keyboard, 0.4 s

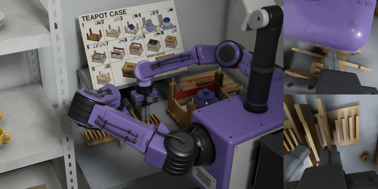R 18 1073 1494, 1 100 -4, 91 0 40, 6. L -45 1073 1484, 34 81 47, 46 29 -84, 0. Base. Camera 1133, 0 54 84, 100 -1 0

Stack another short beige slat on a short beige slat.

R> r1 s1 x6
